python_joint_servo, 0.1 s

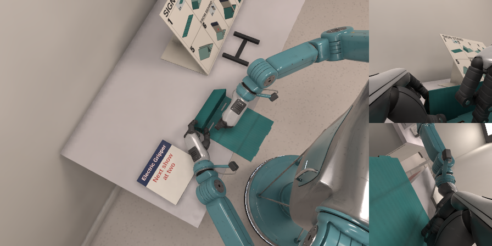R joints 39 27 -56 111 53 -50 -41, 426 24 16, 35 24 -90, -7 97 23, 0, tips 21 44 80, 17 48 125, 6 44 74. L joints 7 27 -26 107 63 -17 1, 476 69 22, 27 -76 -59, -87 7 -49, 15, tips 19 -28 124, 15 -70 125, 6 -45 63. Torso joints 266. Base. Camera 293 322 973, 24 -24 -94, -84 -53 -8
right.servo_j([0.683, 0.474, -0.976, 1.939, 0.926, -0.881, -0.718])
right.gripper.move(0.000)
right.move_thumb(0.021, 0.044, 0.080)
right.move_index(0.017, 0.048, 0.125)
right.move_middle(0.006, 0.044, 0.074)
left.servo_j([0.128, 0.475, -0.453, 1.876, 1.100, -0.292, 0.011])
left.gripper.move(0.015)
left.move_thumb(0.019, -0.028, 0.124)
left.move_index(0.015, -0.070, 0.125)
left.move_middle(0.006, -0.045, 0.063)
torso.move(0.266)
base.move(0.000, 0.000, 0.000)

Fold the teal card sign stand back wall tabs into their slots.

right.servo_j([0.679, 0.466, -0.990, 1.910, 0.926, -0.880, -0.730])
right.move_thumb(0.021, 0.045, 0.081)
right.move_index(0.017, 0.050, 0.126)
right.move_middle(0.006, 0.044, 0.075)
left.servo_j([0.133, 0.479, -0.456, 1.875, 1.109, -0.287, 0.007])
left.gripper.move(0.000)
left.move_thumb(0.017, -0.030, 0.123)
left.move_index(0.016, -0.060, 0.123)
left.move_middle(0.006, -0.045, 0.062)
